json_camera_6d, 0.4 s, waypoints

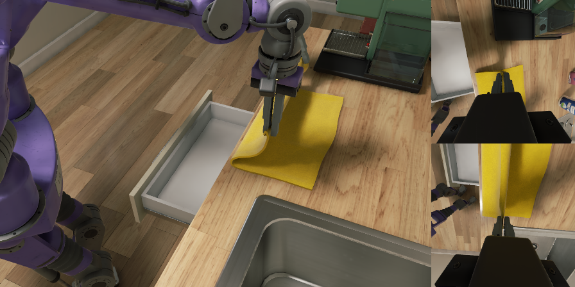R 106 -29 772, 1 72 69, 92 27 -30, 4. L 210 -206 972, 41 65 64, 85 -1 -53, 4. Camera 1532, -1 -72 -69
{"right": {"position": [0.106, -0.029, 0.772], "rotation": [0.402, -0.638, 0.656, 0.915, 0.272, -0.296], "gripper": 0.004}, "left": {"position": [0.210, -0.206, 0.972], "rotation": [0.336, -0.761, 0.555, 0.847, -0.014, -0.531], "gripper": 0.004}}

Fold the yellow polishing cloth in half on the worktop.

{"right": {"position": [0.154, 0.012, 0.783], "rotation": [0.402, -0.638, 0.657, 0.916, 0.268, -0.299], "gripper": 0.000}, "left": {"position": [0.258, -0.164, 0.983], "rotation": [0.322, -0.760, 0.565, 0.810, -0.088, -0.580], "gripper": 0.000}}
